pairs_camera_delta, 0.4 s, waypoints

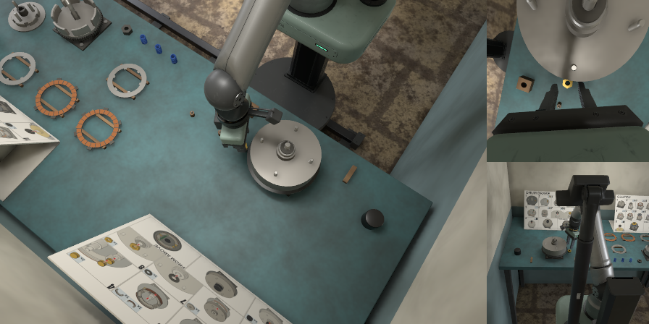R -1 -55 870, 14 35 93, -15 93 -33, 39. Camera 863, 0 -33 -94

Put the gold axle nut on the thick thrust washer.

position x=-3 y=+0 z=+6 rotation rx=-0.1 ry=+2.2 rz=+6.8
